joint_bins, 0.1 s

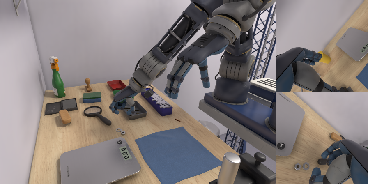R joints -27 34 -30 115 -33 3 63, 729 -150 85, 0 0 -100, 90 -43 0, 16, tips 14 20 91, 14 60 91, 5 37 63, -9 34 55. L joints -2 1 0 115 -3 27 5, 653 107 286, 0 0 -100, -100 0 0, 81, tips 13 10 103, 18 -89 104, 3 -89 105, -11 -90 102. Torso joints 580. Camera 892 395 436, -35 -84 -42, -93 38 1

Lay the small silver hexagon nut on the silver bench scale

128 134 129 127 131 125 130 51 128 128 128 128 128 128 128 128 128 128 128 128 128 128 128 128 128 128 128 255 128 128 128 128 128 128 128 128 128 128 128 128 128
